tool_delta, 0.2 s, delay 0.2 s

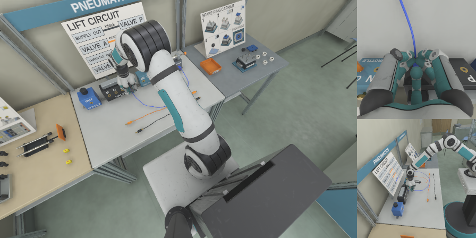R -310 715 616, -7 99 10, -92 -10 38, 17, tips 0 -21 148, 19 -7 147, 7 -2 143, 12 -17 93, -5 -10 145. Base. Camera 773, 0 87 49, 100 0 0

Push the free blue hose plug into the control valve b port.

R490514498498499500499t500502499i498501499m485497492r500500502l507510495 B500500500
